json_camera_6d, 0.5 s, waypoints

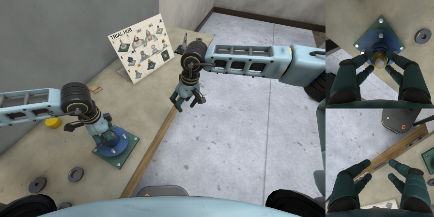R 90 -19 549, 0 58 82, -90 36 -25, 38, tips 19 -27 131, 19 27 131, -19 28 131, -19 -27 132. L -222 102 519, 1 57 82, -35 -77 54, 25, tips 18 21 131, 19 -20 131, -19 -21 131, -19 21 131. Base. Camera 621, 0 -57 -82
{"right": {"position": [0.090, -0.019, 0.549], "rotation": [0.441, 0.734, -0.517, -0.897, 0.361, -0.254], "gripper": 0.038, "thumb": [0.019, -0.027, 0.131], "index": [0.019, 0.027, 0.131], "middle": [-0.019, 0.028, 0.131], "ring": [-0.019, -0.027, 0.132]}, "left": {"position": [-0.222, 0.102, 0.519], "rotation": [-0.937, 0.288, -0.195, -0.348, -0.767, 0.538], "gripper": 0.025, "thumb": [0.018, 0.021, 0.131], "index": [0.019, -0.020, 0.131], "middle": [-0.019, -0.021, 0.131], "ring": [-0.019, 0.021, 0.131]}, "base": [0.000, 0.000, 0.000]}

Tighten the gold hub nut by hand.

{"right": {"position": [0.089, -0.019, 0.549], "rotation": [0.442, 0.733, -0.517, -0.897, 0.359, -0.258], "gripper": 0.038, "thumb": [0.019, -0.027, 0.131], "index": [0.019, 0.028, 0.131], "middle": [-0.019, 0.028, 0.131], "ring": [-0.019, -0.027, 0.132]}, "left": {"position": [-0.221, 0.102, 0.520], "rotation": [-0.972, 0.190, -0.136, -0.234, -0.796, 0.558], "gripper": 0.005, "thumb": [0.018, 0.009, 0.131], "index": [0.019, -0.011, 0.131], "middle": [-0.019, -0.011, 0.131], "ring": [-0.019, 0.010, 0.131]}, "base": [0.000, 0.000, -0.001]}
